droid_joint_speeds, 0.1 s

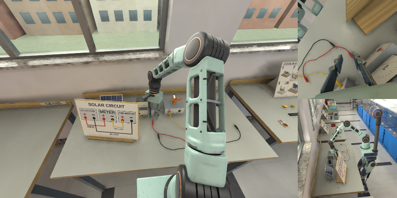R joints 15 47 27 96 -17 59 -127, 471 58 90, -29 5 -95, 54 83 -12, 38. Torso joints 390. Base. Camera 1 128 729, 70 -6 -71, -9 -100 0

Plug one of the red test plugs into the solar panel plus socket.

[0.15, 0.07, 0.21, 0.00, -0.19, 0.04, -1.05, 0.73, 0.001, 0.000, 0.000, 0.00]
